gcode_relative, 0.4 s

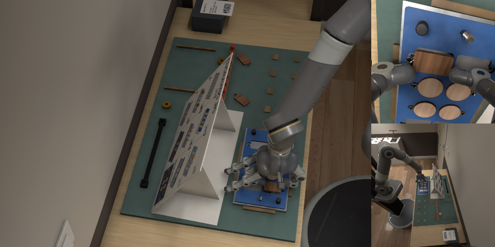R 348 324 41, 3 0 -100, 90 43 3, 42, tips 0 -35 159, 30 126 155, 0 30 160, -30 126 156. Base. Camera 86 1221 1487, 32 -53 -78, -88 -47 -4

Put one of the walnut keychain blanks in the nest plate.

G91 G1 X0.8 Y0.8 Z-3.1 A-0.5 B0.1 C0.0 S27.1
